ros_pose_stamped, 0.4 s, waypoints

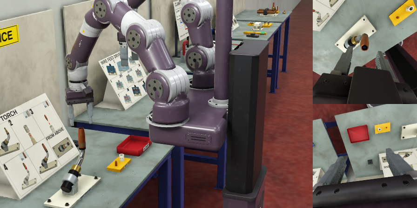R 391 -275 1215, 0 0 -100, 0 100 0, 94. L 452 38 1055, 0 0 -100, -78 -62 0, 56. Base. Camera -404 1474 1668, 34 -88 -32, -93 -36 -1
right_pose: {position: {x: 0.3908, y: -0.2753, z: 1.2155}, orientation: {x: 0.000, y: -1.000, z: 0.000, w: 0.001}}
right_gripper: {position: 0.0940}
left_pose: {position: {x: 0.4516, y: 0.0376, z: 1.0554}, orientation: {x: 0.901, y: -0.433, z: -0.002, w: 0.001}}
left_gripper: {position: 0.0560}
base: {forward: 0.0000, left: 0.0000, turn_left: 0.000}

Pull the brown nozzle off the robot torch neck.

right_pose: {position: {x: 0.3908, y: -0.2755, z: 1.2154}, orientation: {x: 0.000, y: -1.000, z: 0.000, w: 0.000}}
left_pose: {position: {x: 0.4574, y: 0.0341, z: 1.0465}, orientation: {x: 0.879, y: -0.477, z: 0.002, w: 0.002}}
